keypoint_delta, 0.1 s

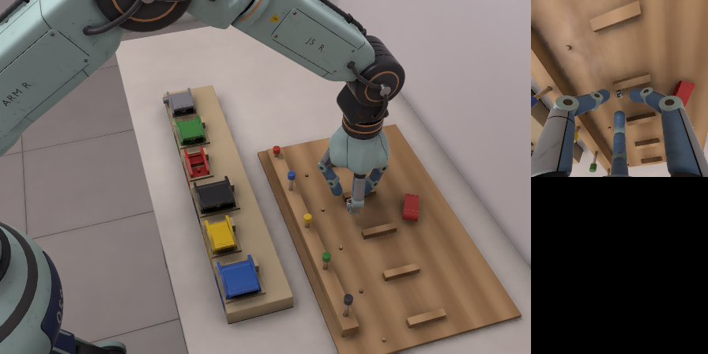R 144 752 672, 0 100 -1, 86 0 -50, 34, tips 0 -25 146, 22 13 146, -21 12 147. Base. Camera 794, 0 73 69, 100 0 0

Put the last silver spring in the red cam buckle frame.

R501502500508501495492501505t500505500i496498500m504497500 B500500500
